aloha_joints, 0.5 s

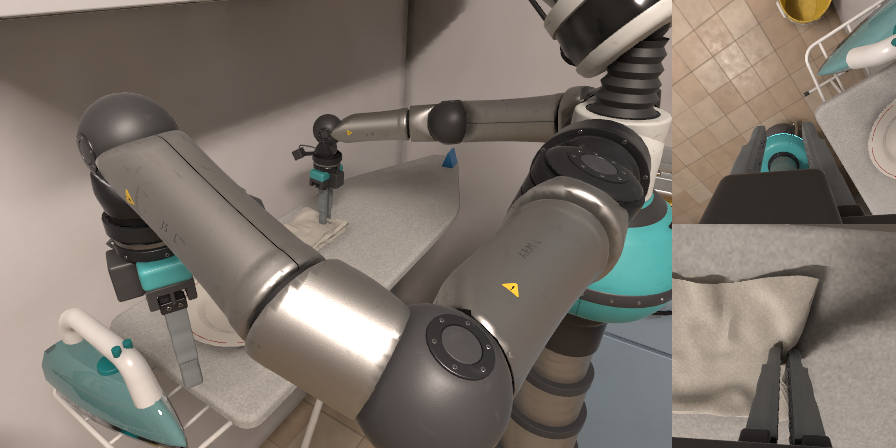R joints 77 11 -82 32 -102 79 23, 578 -129 893, 7 3 -100, -2 -100 -3, 6. L joints 106 92 -85 98 92 -111 70, 291 472 1098, 1 0 -100, 90 -45 0, 36. Torso joints 278. Camera -26 641 1435, 52 -70 -50, -81 -58 -3
[1.854, 1.597, -1.481, 1.703, 1.609, -1.935, 1.220, 0.45, 1.351, 0.187, -1.424, 0.564, -1.775, 1.372, 0.393, 0.08, 0.278]

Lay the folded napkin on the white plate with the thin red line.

[1.853, 1.597, -1.482, 1.701, 1.609, -1.935, 1.220, 0.45, 1.450, 0.170, -1.414, 0.629, -1.758, 1.486, 0.473, 0.00, 0.278]
